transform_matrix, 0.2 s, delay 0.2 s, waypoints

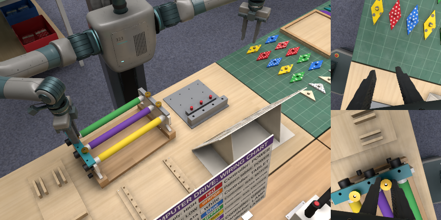R 485 -414 1024, 0 1 -100, -93 36 0, 23. L 397 498 1060, 0 0 -100, 87 50 0, 45. Base. Camera 1224 -379 1902, -58 28 -76, 49 87 -6
right matrix: -0.364 -0.932 0.001 0.485 -0.932 0.364 0.006 -0.414 -0.006 0.001 -1.000 1.024; gripper: 0.023
left matrix: -0.497 0.868 -0.003 0.397 0.868 0.497 0.000 0.498 0.001 -0.003 -1.000 1.060; gripper: 0.045
base: 0.000 0.000 0.000

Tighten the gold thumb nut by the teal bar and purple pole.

right matrix: -0.364 -0.931 0.001 0.485 -0.931 0.364 0.005 -0.415 -0.005 0.001 -1.000 1.024; gripper: 0.029
left matrix: -0.492 0.871 0.002 0.397 0.871 0.492 -0.010 0.498 -0.010 -0.003 -1.000 1.060
